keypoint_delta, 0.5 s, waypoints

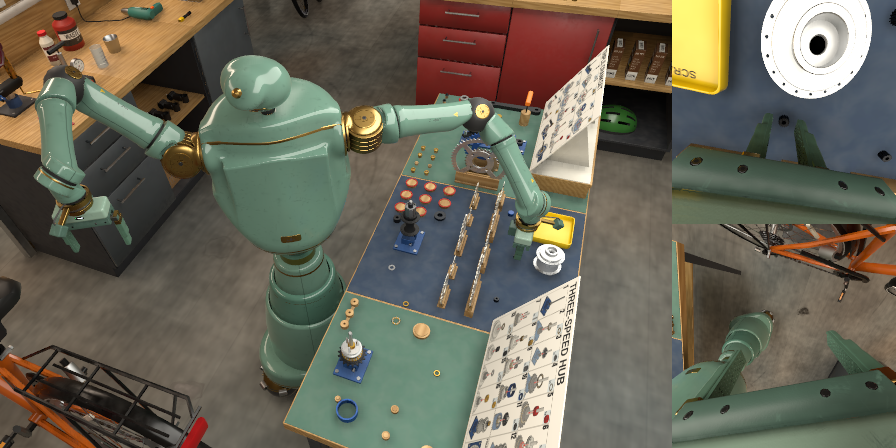R -613 874 790, 0 100 0, -99 0 -13, 110. L 465 1262 1017, 0 100 0, -38 0 -92, 30. Base. Camera 2143, -6 73 68, 100 8 0

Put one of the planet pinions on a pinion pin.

R500500500 L501517498501499501500499501 B500500500
